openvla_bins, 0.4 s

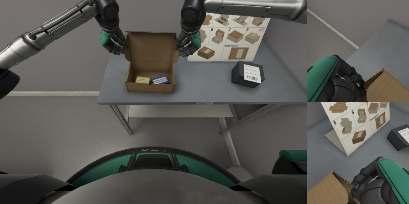R 112 -238 503, -40 21 89, 88 -18 44, 0, tips 16 40 124, 22 54 126, 4 53 124, -13 50 122, -27 51 109. L -130 -248 510, 41 23 88, 86 22 -46, 0, tips 16 -39 124, 21 -53 126, 4 -52 124, -12 -48 122, -27 -50 109. Base. Head 0 57. Camera 515, 0 -50 -87

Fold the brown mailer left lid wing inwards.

117 136 127 129 130 166 0 128 128 128 128 128 128 128 128 128 128 127 127 128 128 128 138 137 127 127 125 90 0 128 128 128 128 128 128 128 128 128 128 128 128 128 128 128 128 128 128 128 128
